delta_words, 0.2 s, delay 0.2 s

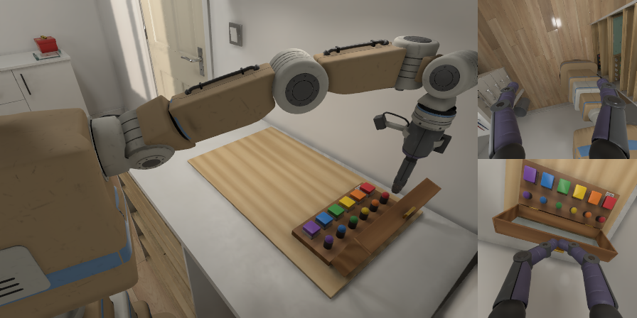R 326 383 442, -4 100 2, 62 1 79, 0, tips 0 -7 146, 0 8 147. L -863 327 613, 0 100 0, 92 0 40, 126, tips 0 75 146, 0 -74 147. Base. Camera 577, -1 58 82, 100 1 0

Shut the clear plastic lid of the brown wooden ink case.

R right 14 down 4 near 3 tipnear 2 cw 14 tipright 2t500505499i500495498 L right 0 B500500500
